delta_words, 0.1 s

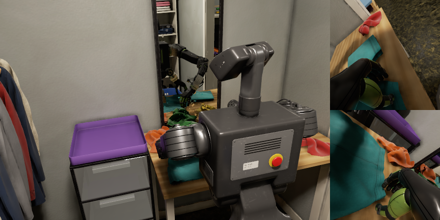R 235 748 1293, -9 100 1, -99 -9 8, 41, tips 15 19 124, 21 75 126, 4 75 125, -12 76 122, -28 78 109. L 348 747 1037, -5 100 -2, -92 -5 -39, 41, tips 15 -19 125, 21 -75 126, 4 -76 125, -12 -76 121, -28 -79 109. Base. Camera 1580, -2 40 92, 100 6 0

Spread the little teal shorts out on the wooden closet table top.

R down 12 tipaway 0 open 1t500499500i500499500m500499500r500500500l500500500 L right 1 down 13 away 1 tipaway 0 open 1t500501500i500500500m500500500r500500500l500500500 B500500500
